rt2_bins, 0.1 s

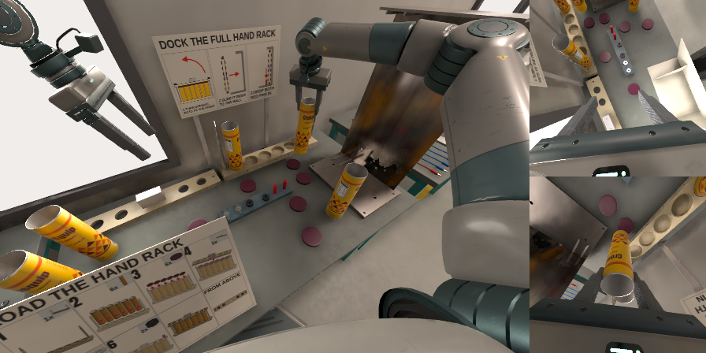R 773 -331 284, 26 -24 -93, 66 75 -1, 62. L 567 207 348, 4 -34 -94, -100 -7 -1, 96. Base. Camera 134 -17 625, 66 -14 -73, -21 -98 0

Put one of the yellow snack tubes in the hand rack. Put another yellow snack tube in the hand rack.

0 142 132 123 128 128 128 151 114 144 123 128 128 115 63 128 128 128
